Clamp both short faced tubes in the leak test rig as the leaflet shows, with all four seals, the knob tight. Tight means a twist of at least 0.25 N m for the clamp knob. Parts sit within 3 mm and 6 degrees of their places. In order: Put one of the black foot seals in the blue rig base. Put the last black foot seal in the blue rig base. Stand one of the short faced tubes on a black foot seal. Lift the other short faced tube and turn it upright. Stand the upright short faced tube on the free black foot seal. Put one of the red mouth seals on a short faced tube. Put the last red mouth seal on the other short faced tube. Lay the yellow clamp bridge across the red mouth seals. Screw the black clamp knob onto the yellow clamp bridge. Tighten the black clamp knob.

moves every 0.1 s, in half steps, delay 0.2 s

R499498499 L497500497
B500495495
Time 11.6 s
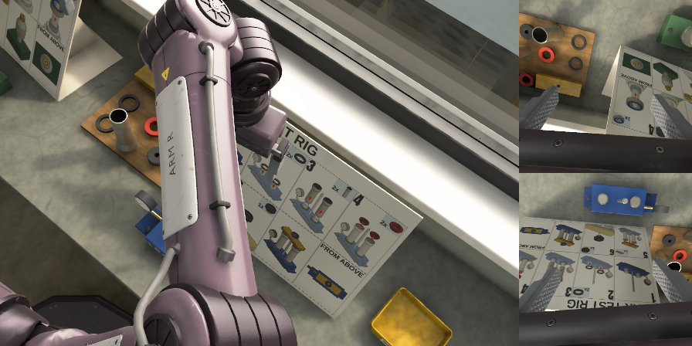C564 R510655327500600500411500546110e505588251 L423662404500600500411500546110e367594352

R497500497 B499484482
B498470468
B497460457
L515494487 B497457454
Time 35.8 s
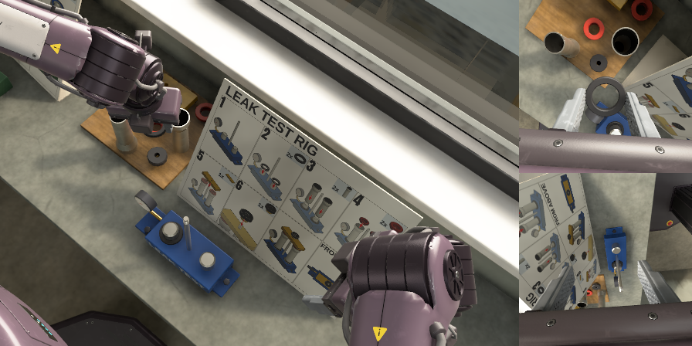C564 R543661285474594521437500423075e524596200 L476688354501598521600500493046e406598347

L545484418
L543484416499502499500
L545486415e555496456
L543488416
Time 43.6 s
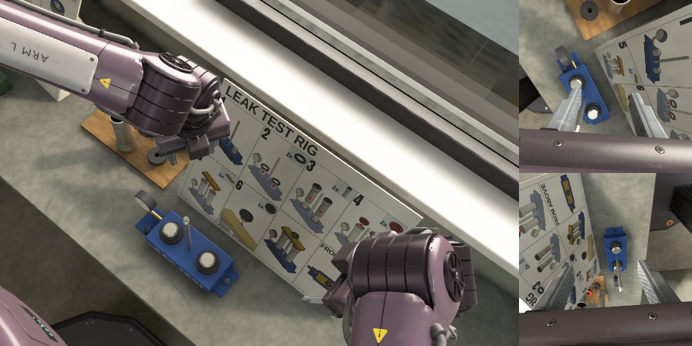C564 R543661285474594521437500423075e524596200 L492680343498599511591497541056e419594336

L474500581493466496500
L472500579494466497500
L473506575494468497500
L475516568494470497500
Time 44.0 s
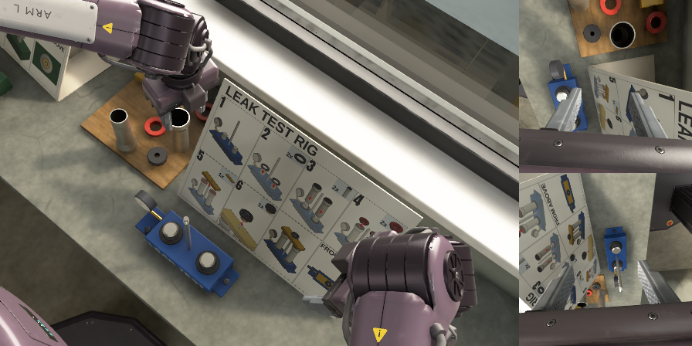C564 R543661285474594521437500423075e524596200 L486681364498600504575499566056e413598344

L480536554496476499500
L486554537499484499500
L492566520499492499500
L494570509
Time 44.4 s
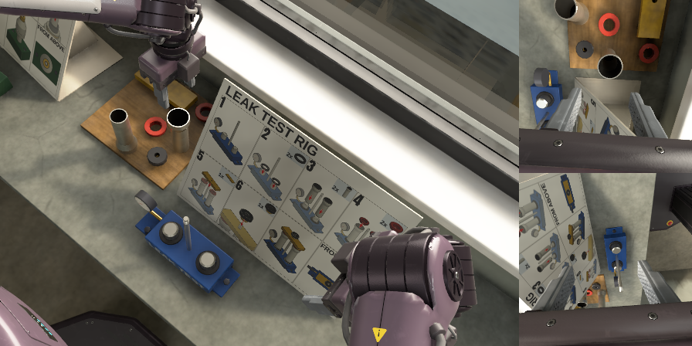C564 R543661285474594521437500423075e524596199 L483687375499600500562501578056e412603348

L496566501
L497554497
L497538497
L496524499
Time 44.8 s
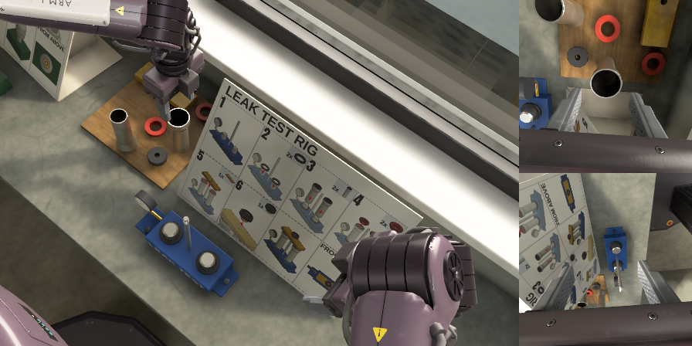C564 R543661285474594521437500423075e524596199 L483701377499600499561501580056e412610354

L496512499
hold
hold
L497508500500500500506
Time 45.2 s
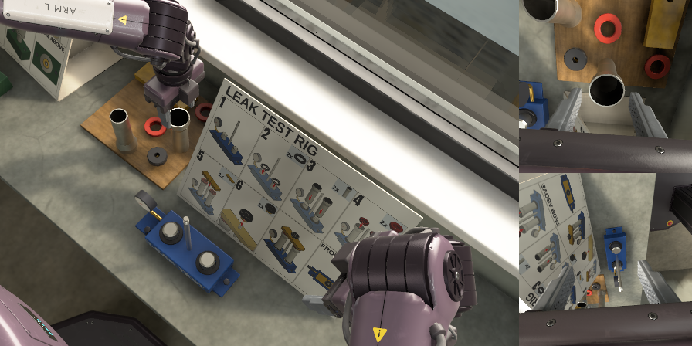C564 R543661285474594521437500423075e524596199 L482706377500600500561501579056e412614356

L497520500
L497532503
L499538504e509532511
L497532503
L496522501
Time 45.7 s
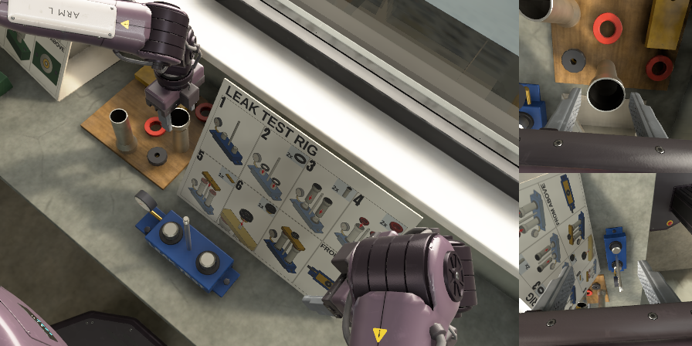C564 R543661285474594521437500423075e524596199 L483710377499600500561501579062e413616357

L496510499
hold
hold
hold
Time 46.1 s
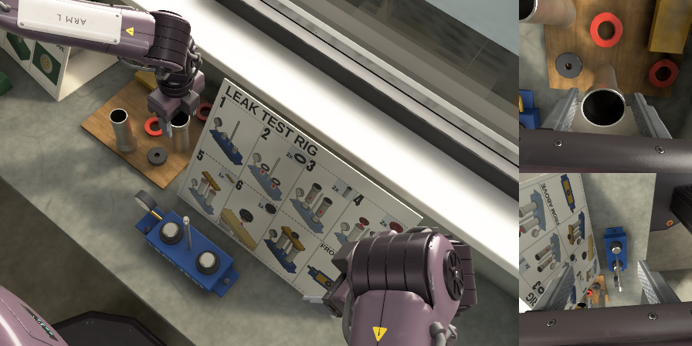C564 R543661285474594521437500423075e524596199 L482716378499600499561501579062e414620358

L497500500501500499460
L497500500501500499460
L497498500500500500460
hold
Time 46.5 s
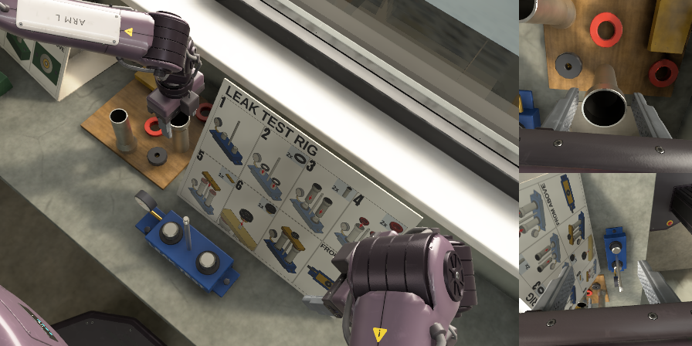C564 R543661285474594521437500423075e524596199 L482716378500600500561500579062e413620358

L499498499500500500460
L497498497500500500490
L496500499500500500490
L496500499500500500490
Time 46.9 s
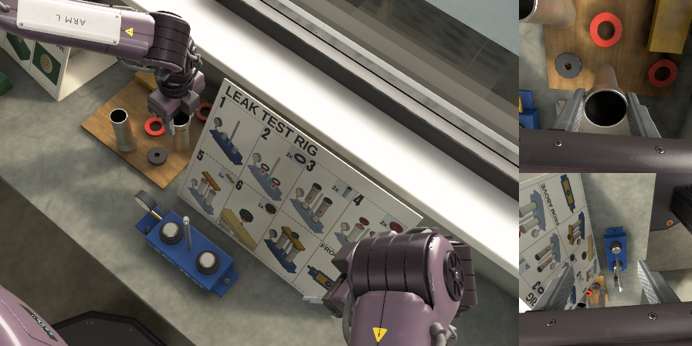C564 R543661285474594521437500423075e524596199 L483716378500600500561500579047e414620358

hold
hold
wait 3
L496488499
L496472499
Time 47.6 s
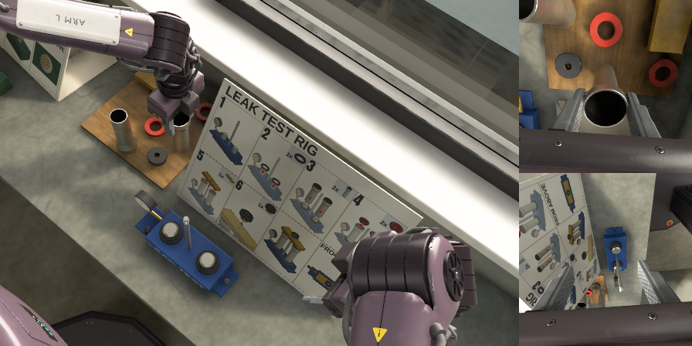C564 R543661285474594521437500423075e524596199 L483716378500600500561500579047e414620358

L497454500
L494440500
L492426497
L491420492
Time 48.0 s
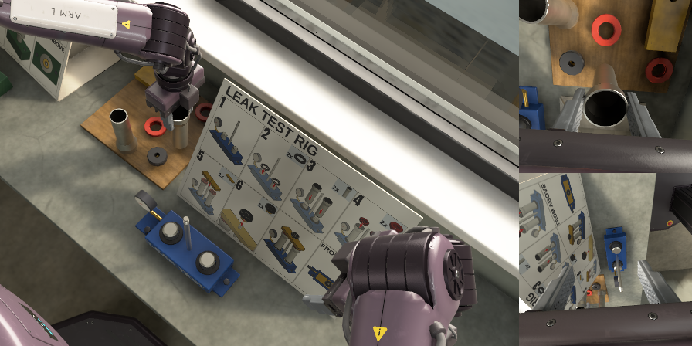C564 R543661285474594521437500423075e524596199 L482709378499600500561500579047e413617357

L489428480
L486442466
L481462448e479470487
L478478431e476468485
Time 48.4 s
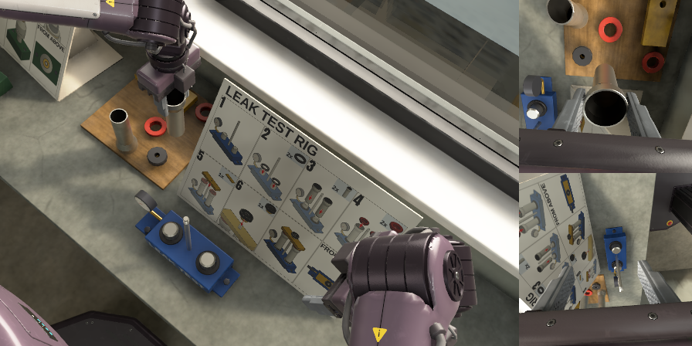C564 R543661285474594521437500423075e524596199 L481694375499600500561500579047e409610355

L477490421
L480496415e483490497
L488498412
L498498414
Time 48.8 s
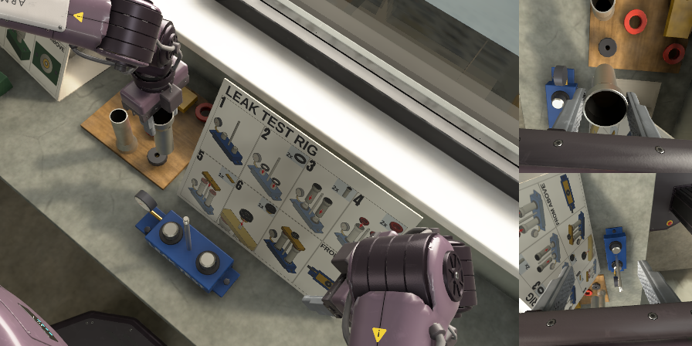C564 R543661285474594521437500423075e524596199 L477690359500600501561500579047e403604353

L509498414
L517500412e532496487
L521502414
L522506421
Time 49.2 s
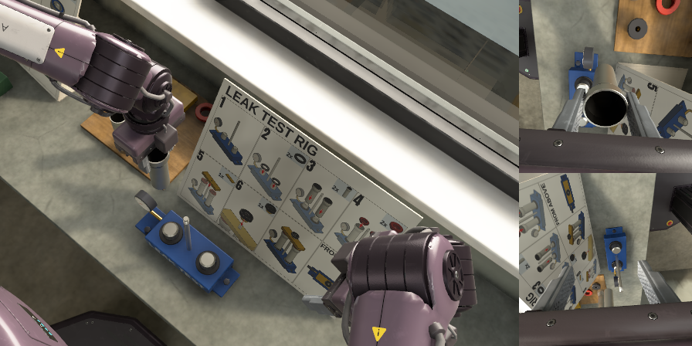C564 R543661285474594521437500423075e524596200 L478690338499600501561500580047e406602351

L514518441
L507530462
L503536480
L500536492
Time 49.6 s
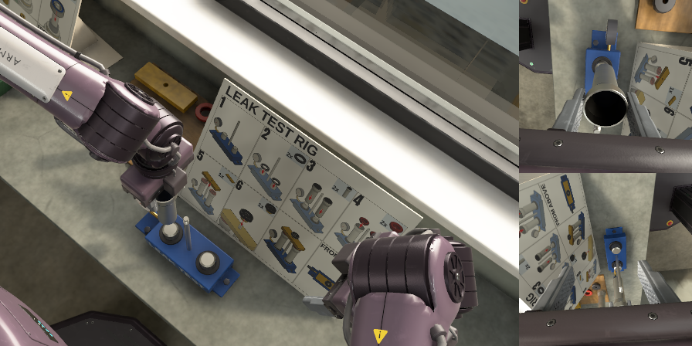C564 R544661284474594521437500423075e524596200 L482694324499600500561500580047e413604349

L497530497e511510503
L496520499
hold
L496500499
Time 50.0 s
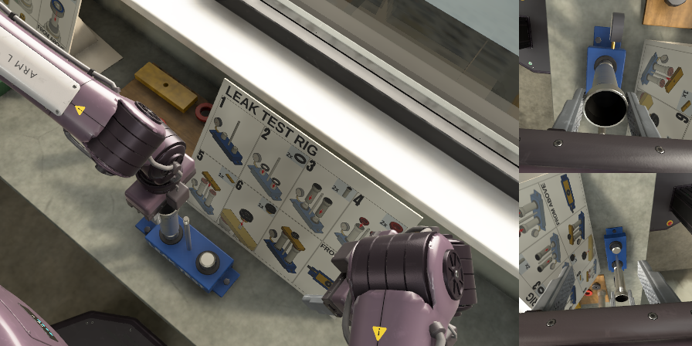C564 R543661285474594521437500423075e524596200 L482701323499600500561500579047e416607350

hold
hold
L497500503
L497502503
L497504500501500499500
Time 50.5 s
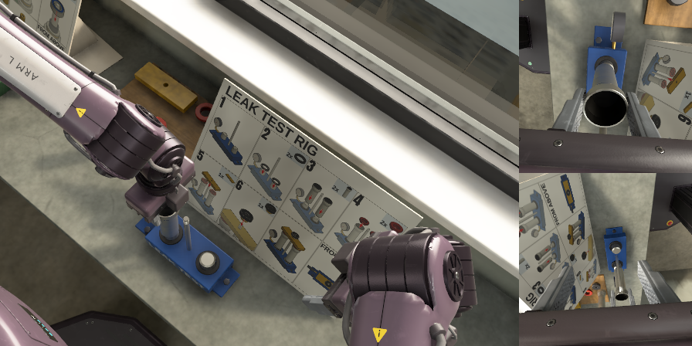C564 R543661285474594521437500423075e524596200 L482701323499600500561500579047e416607350

L497504500
L497504500501500499500
L497502500
hold
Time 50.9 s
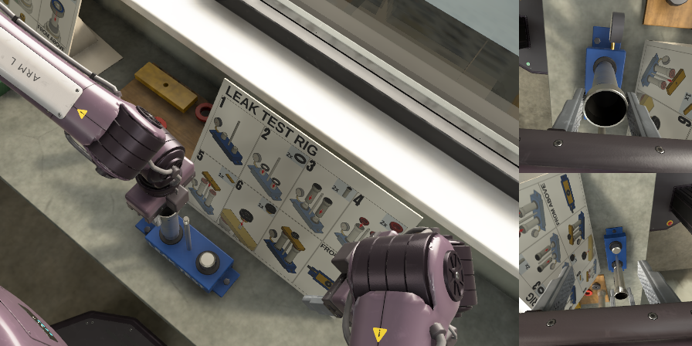C564 R543661285474594521437500423075e524596200 L482703324500600501561499579047e416608350

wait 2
L497500500
L497504500
L496506499
L496506499
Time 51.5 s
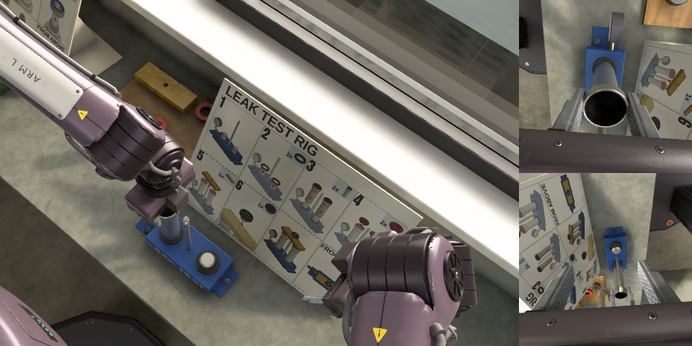C564 R543661285474594521437500423075e524596200 L482704324500600501561499579047e416608350

L496508499
L497510500
L497510500
L497510500
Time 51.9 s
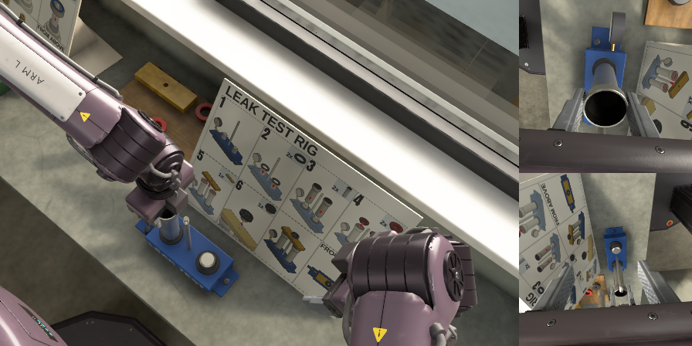C564 R543661285474594521437500423075e524596200 L482706324500600501561499579047e417609351

L497510500
L497506500
L497504500
hold
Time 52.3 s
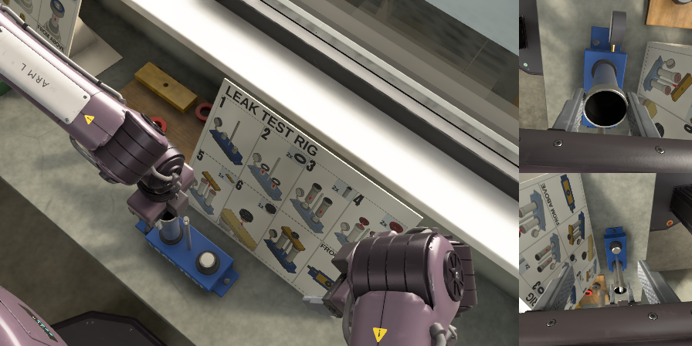C564 R543661285474594521437500423075e524596200 L482709324500600501561499579047e418611351

hold
L497500500
hold
L497500500501500499514
L496500499501500499513
hold
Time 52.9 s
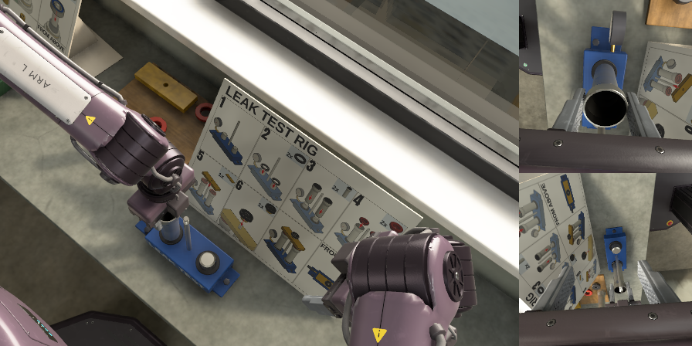C564 R543661285474594521437500423075e524596200 L482709324500600501561499579047e418611351

hold
L497498500
hold
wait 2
L496486499
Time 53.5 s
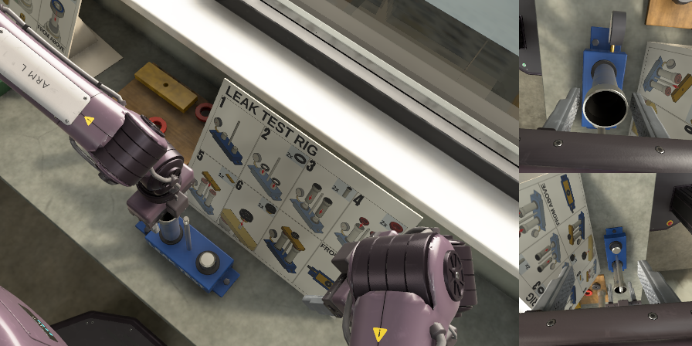C564 R543661285474594521437500423075e524596200 L482709324501600502561498579060e418611351

L496472499
L497456500
L497444503e483472489
L490442513
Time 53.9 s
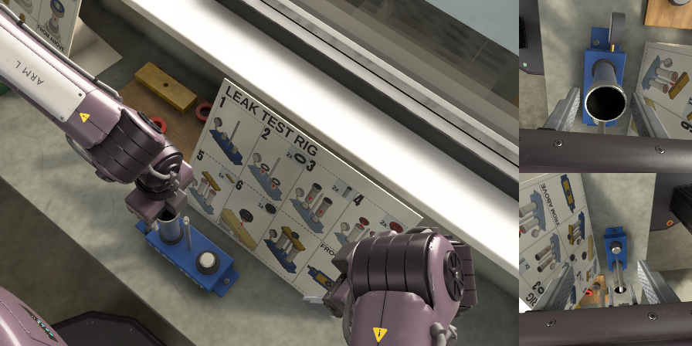C564 R543661285474594521437500423075e524596200 L482705324501600502561498579060e417610351

L482446527
L472464545
L462484561499500501500
L454496570e451500516
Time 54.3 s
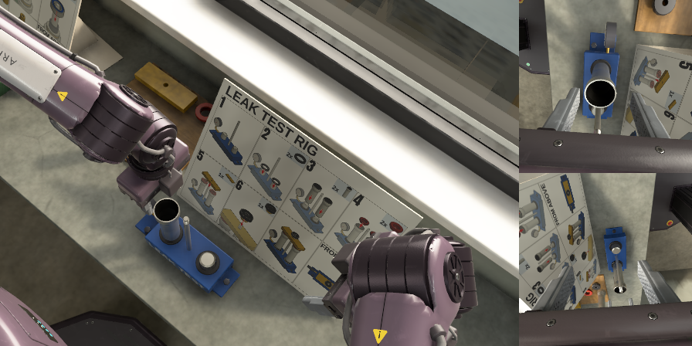C564 R543661284474594521437500423075e524596200 L480693328501600502561498579060e411604350

L451500575
L452502577
L452502579
L452500582500500500500e456504507
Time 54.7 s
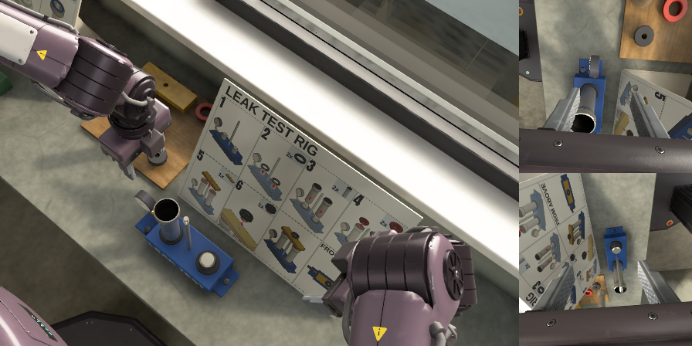C564 R543661285474594521437500423075e524596200 L470692344500600501561499579060e399604354

L451500581
L452502577
L455506574499500501500
L462518564
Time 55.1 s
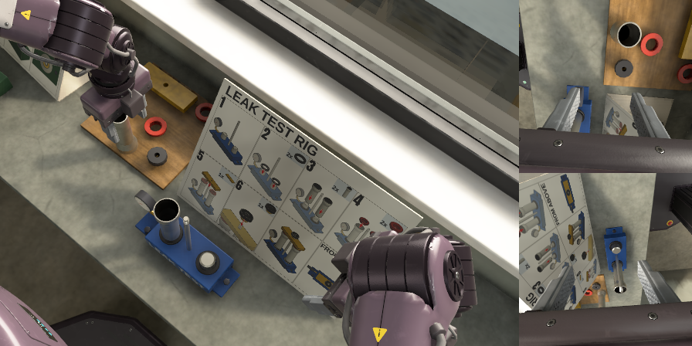C564 R543661285474594521437500423075e524596200 L461693362500600500561500579060e388605356

L469532548
L480542528e500516508
L490546513
L496540504
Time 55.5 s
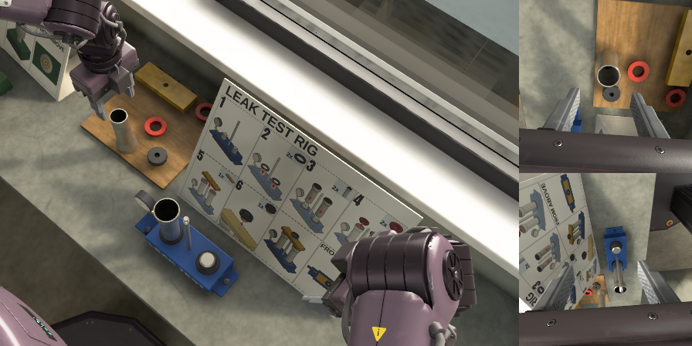C564 R543661285474594521437500423075e524596200 L453700375500600499561501579060e382610359

L497530500
L499516499
hold
hold
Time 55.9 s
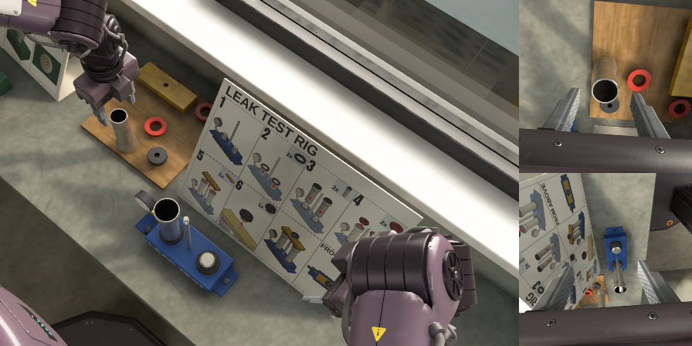C564 R543661285474594521437500423075e524596200 L453706376500600500561501579060e383612360

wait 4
L500498497
hold
hold
hold
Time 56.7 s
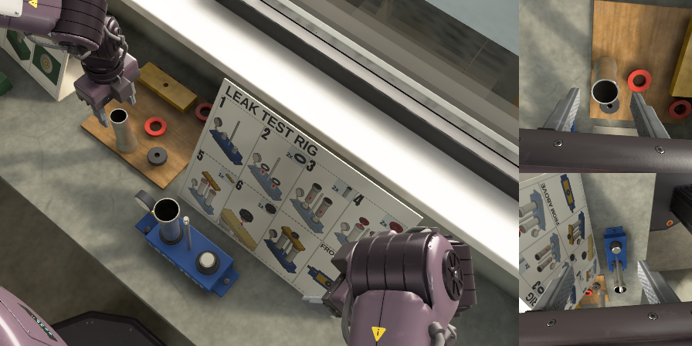C564 R543661285474594521437500423075e524596200 L453707376500600500561500579060e383613360

L496508499500500500490
L496518499
L494528500
L496534501
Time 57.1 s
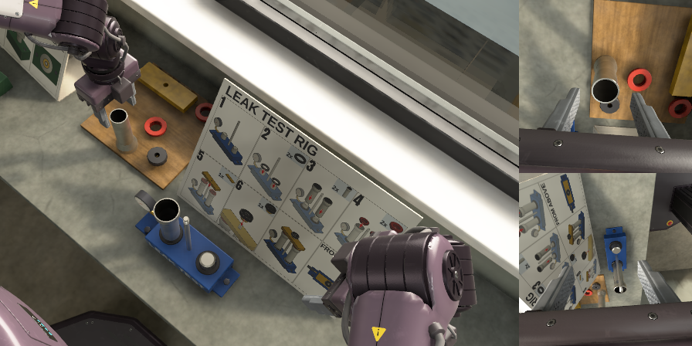C564 R543661285474594521437500423075e524596200 L453707376500600500561500579060e383613360

L496538499e504532516
L497536500
L497530500
L496520499
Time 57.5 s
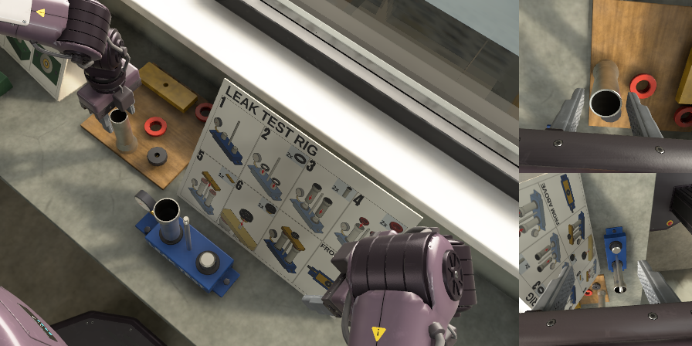C564 R543661285474594521437500423075e524596200 L453716376499600499561501579050e384619363

L496510499
hold
L499498499
hold
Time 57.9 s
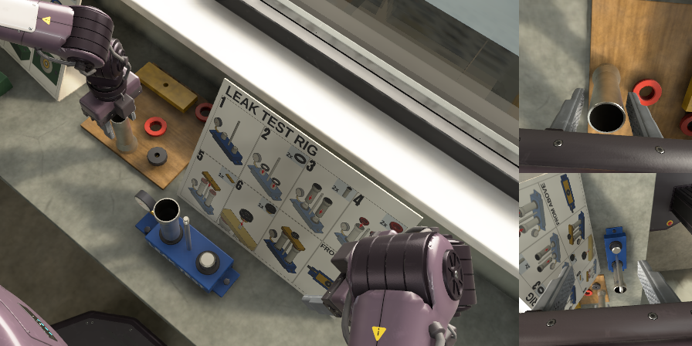C564 R543661285474594521437500423075e524596199 L452720376499600500561501579050e384620364

L499498499500500500460
L499498499500500500460
L499498499500500500460
L499498499500500500460
L497500500500500500490
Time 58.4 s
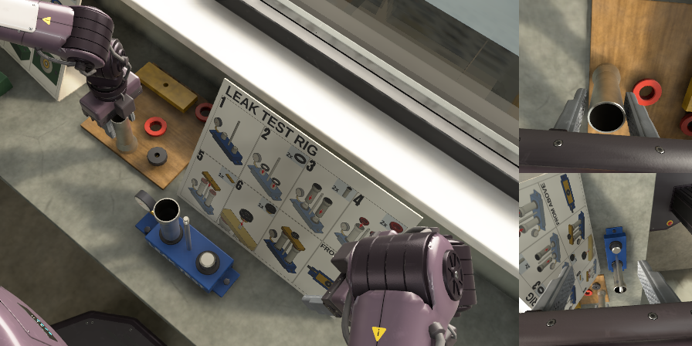C564 R543661285474594521437500423075e524596200 L452719376499600500561501579038e384620364

L497500500500500500490
L497500500500500500490
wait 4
R496498501503500503491 L497486500
R492496506504500504500 L496472499
R487494507506500506500 L500452497
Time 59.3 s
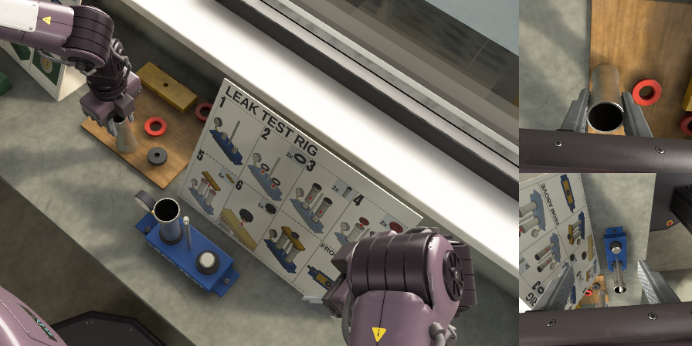C564 R543661285474594521437500423075e524596200 L452719376499600500561501579036e384620364

R484494507507500510500 L500438494500500497500
R482492510510498513500 L503432492497500494500
R479492516511498514500 L504432490493500490500
R476492518513500515500 L506440489489500486500e470488490
